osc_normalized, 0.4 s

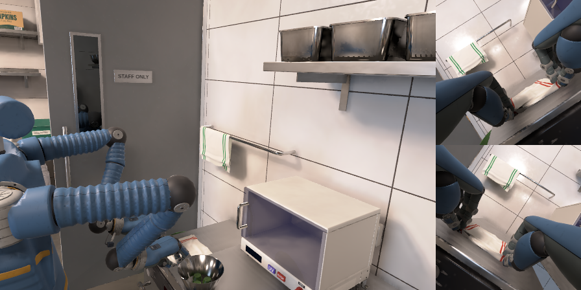R 610 -104 36, 57 5 -82, 82 7 57, 0, tips 25 63 199, 36 84 201, 7 80 200, -22 81 194. L 610 95 36, 57 -5 -82, -82 7 -57, 0, tips 27 -66 198, 37 -82 199, 7 -82 200, -22 -80 193. Camera 90 -1157 859, 54 81 -23, 84 -54 4

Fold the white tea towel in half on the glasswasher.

[-0.079, 0.000, -0.009, 0.001, -0.016, 0.000, 0.99, 0.000, 0.000, 0.000, 0.000, 0.000, 0.000, 0.000, 0.000, 0.000, 0.000, 0.000, 0.000, -0.077, -0.004, -0.004, 0.000, 0.000, 0.000, 1.00, 0.000, 0.000, 0.000, 0.000, 0.000, 0.000, 0.000, 0.000, 0.000, 0.000, 0.000, 0.000]
